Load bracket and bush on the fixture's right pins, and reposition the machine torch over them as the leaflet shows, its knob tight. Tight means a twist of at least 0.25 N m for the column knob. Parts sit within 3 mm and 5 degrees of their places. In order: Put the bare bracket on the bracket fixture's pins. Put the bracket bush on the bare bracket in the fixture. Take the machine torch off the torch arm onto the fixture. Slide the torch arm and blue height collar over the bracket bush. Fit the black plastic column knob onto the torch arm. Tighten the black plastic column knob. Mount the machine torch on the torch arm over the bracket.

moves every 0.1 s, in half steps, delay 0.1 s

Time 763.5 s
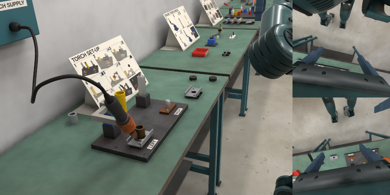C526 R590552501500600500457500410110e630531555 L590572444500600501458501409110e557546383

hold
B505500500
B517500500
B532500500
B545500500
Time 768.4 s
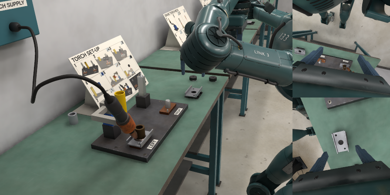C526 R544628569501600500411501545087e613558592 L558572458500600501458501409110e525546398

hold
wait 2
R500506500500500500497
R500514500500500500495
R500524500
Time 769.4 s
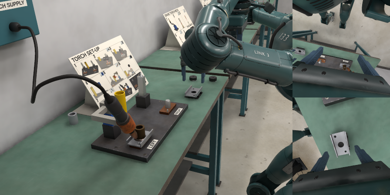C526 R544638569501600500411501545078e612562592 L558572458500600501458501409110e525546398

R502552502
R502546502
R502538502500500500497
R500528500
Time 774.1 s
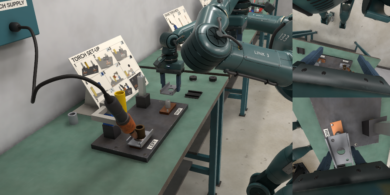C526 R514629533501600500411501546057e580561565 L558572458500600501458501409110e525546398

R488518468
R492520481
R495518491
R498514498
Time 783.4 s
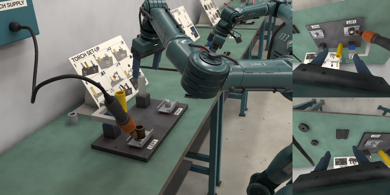C526 R559609568459591508482500402069e650560598 L486585473481594528425505434075e523559392

L401518522511514511496e488516531
L399518522510514513500e487516537
L403516522510516513496e487514543
L413516522509514511500
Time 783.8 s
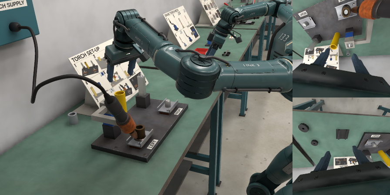C526 R559609568459591508482500402069e650560598 L464589478477590537418503443066e520562398

L427512519507510509500
L446510516507508507500
L465504510505506505500
L483500504
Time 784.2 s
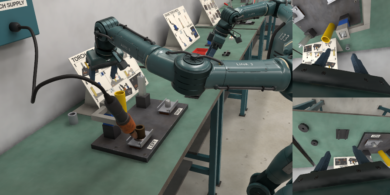C526 R559609568459591508482500402069e649560598 L450591481476587544413501450066e518564410

hold
hold
hold
hold
Le502490496
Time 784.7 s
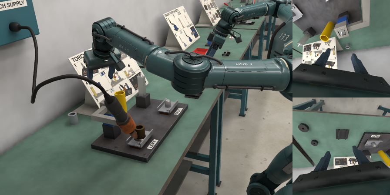C526 R559609568459591508482500402069e649560598 L449591481476586544413501450066e518564410

Le502476496
Le505468495
L500500500e507466495
Le506466499
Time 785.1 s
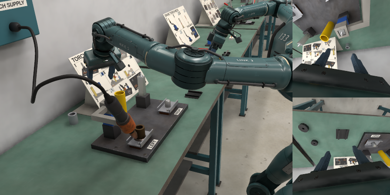C526 R559609568458591508482500402069e649560598 L449591481476586544413501450066e519558409

Le508464501
Le508464503
Le507466505
Le509468507
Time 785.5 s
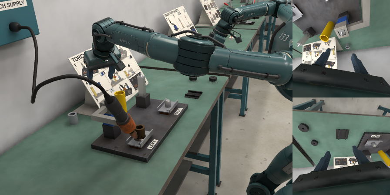C526 R559609568459591508482500402069e649560598 L449591481476586544413501450066e520553409

Le509468509
Le509468511
Le510470513
Le510472515
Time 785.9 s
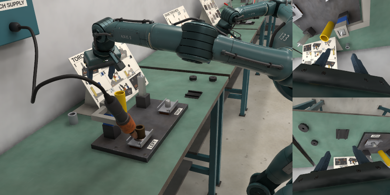C526 R559609568458591508482500402069e649560598 L449591481475586544413501450066e522545411

Le510474515
hold
hold
hold
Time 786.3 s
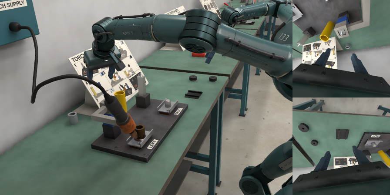C526 R559609568459591508482500402069e649560598 L449591481475586544413501450066e524541414

B504499500
B515495500
B529491500
B541487500
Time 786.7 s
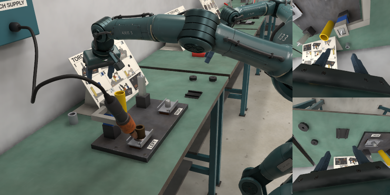C526 R556609570458591508482500402069e645560602 L446591484475586544413501450066e519541418

B550484500
B556482500
B558482500
B555483500
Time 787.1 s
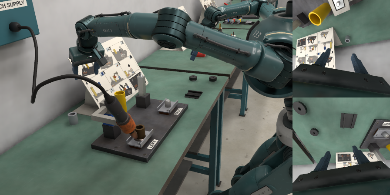C526 R541609584458591508482500402069e632560614 L431591498475586544413501450066e506541430

B548485500
B539488500
B527492500
B514496500
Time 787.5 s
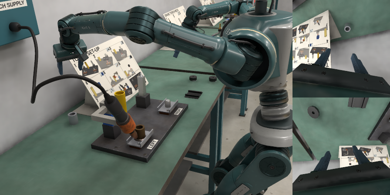C526 R523609600459591507482500402069e615560629 L414591513476587544413501450066e489541446

hold
hold
hold
hold
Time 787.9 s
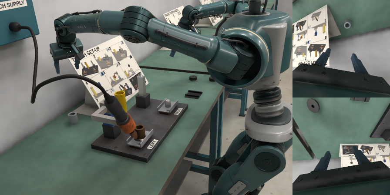C526 R521609602459591508482500402069e612560632 L412591515476586544413501450066e487541448

hold
hold
L500502500
L500510500
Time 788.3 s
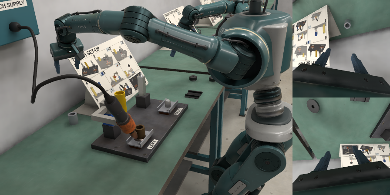C526 R521609602459591508482500402069e612560632 L411591515476586544413501450066e487541448

L498524500
L496542500e487530490
L494558499e484546486
L494574497e482556486
